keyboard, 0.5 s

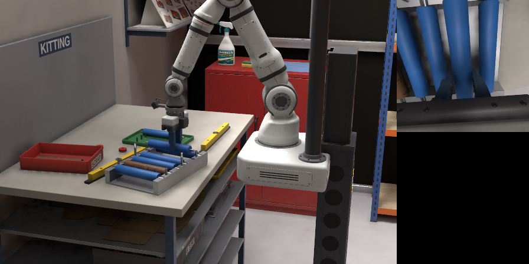R -83 696 2017, 0 100 -1, 49 1 87, 31. Base. Camera 780, 0 30 95, 100 0 0

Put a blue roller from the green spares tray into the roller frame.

> f2 x13
